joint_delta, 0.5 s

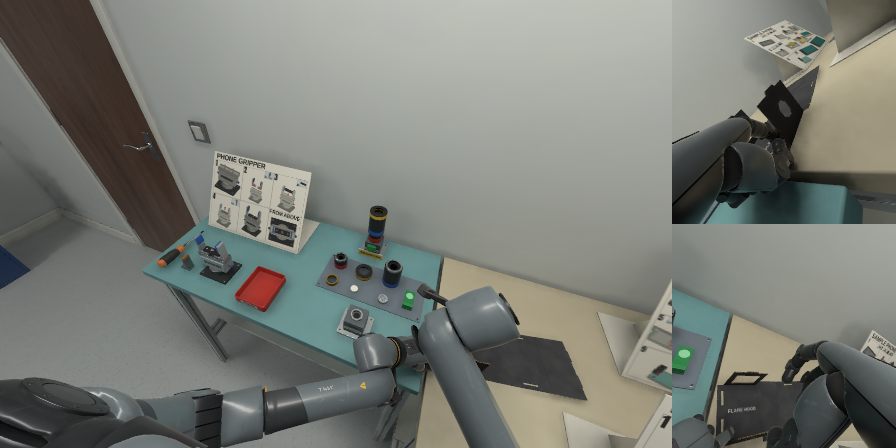R joints 4 14 -35 123 -24 -103 61, 472 -154 205, 3 -3 -100, 85 -52 5, 32, tips 18 13 110, 27 80 111, 6 44 75, -13 40 67. L joints 12 15 -58 83 9 -21 10, 466 -110 -11, 20 -26 -94, -56 76 -33, 0, tips 35 -77 95, 30 -110 121, 6 -40 65, -13 -37 59. Torso joints 818. Base. Camera 128 27 730, 71 24 -66, 32 -95 0

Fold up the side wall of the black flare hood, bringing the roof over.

R422619443521492732485499t500500500i500500500m500500500r500500501 L505498497491503488500500t501500500i499512503m500500500r500500500 B500500500
